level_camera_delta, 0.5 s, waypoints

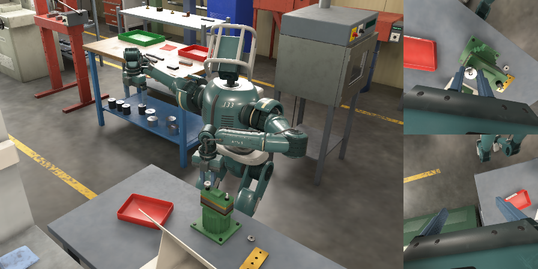R -300 702 1554, 0 100 0, 76 0 -65, 110. L 26 865 1141, 1 100 0, 93 -1 -38, 28. Base. Camera 1867, 0 50 87, 100 0 0

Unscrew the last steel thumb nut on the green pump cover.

R500500500 L498497500500366501472 B500500500
